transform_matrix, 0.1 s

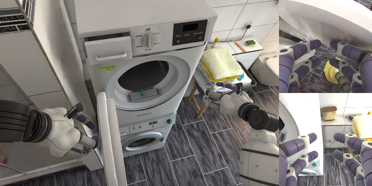R 1046 -541 1293, 71 46 -53, 54 -84 0, 45, tips 29 -35 235, 29 35 235, -29 35 235, -29 -35 235. L 535 -38 1426, 35 -25 -90, -58 -81 0, 22, tips 29 23 234, 29 -24 234, -29 -24 234, -29 24 234. Camera 335 -281 2125, 55 13 -83, 31 -95 5
right matrix: 0.447 0.543 0.711 1.046 0.286 -0.840 0.461 -0.541 0.848 -0.003 -0.531 1.293; gripper: 0.045; thumb: 0.029 -0.035 0.235; index: 0.029 0.035 0.235; middle: -0.029 0.035 0.235; ring: -0.029 -0.035 0.235
left matrix: 0.736 -0.581 0.348 0.535 -0.523 -0.814 -0.254 -0.038 0.431 0.005 -0.903 1.426; gripper: 0.022; thumb: 0.029 0.023 0.234; index: 0.029 -0.024 0.234; middle: -0.029 -0.024 0.234; ring: -0.029 0.024 0.234

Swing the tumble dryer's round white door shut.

right matrix: 0.447 0.543 0.711 1.046 0.285 -0.840 0.461 -0.541 0.848 -0.003 -0.530 1.293; middle: -0.029 0.036 0.235; ring: -0.029 -0.036 0.235
left matrix: 0.732 -0.523 0.436 0.555 -0.447 -0.852 -0.271 -0.088 0.514 0.003 -0.858 1.424; gripper: 0.024; thumb: 0.029 0.025 0.235; index: 0.029 -0.025 0.235; middle: -0.029 -0.025 0.235; ring: -0.029 0.025 0.235
